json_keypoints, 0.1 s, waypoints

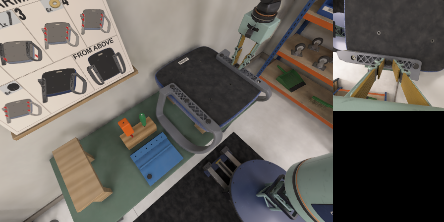R -156 -666 252, 0 0 -100, -1 -100 0, 36. Base. Camera 544 -409 841, -31 -39 -87, -78 63 -1
{"arm": {"points": [-156.4, -665.9, 371.8, -156.1, -638.1, 251.7, -156.6, -693.8, 251.8]}, "base": [0.0, 0.0, 0.000]}

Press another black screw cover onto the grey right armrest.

{"arm": {"points": [-157.0, -666.4, 369.8, -156.7, -637.9, 249.8, -157.1, -694.5, 249.7]}, "base": [0.0, 0.1, 0.000]}
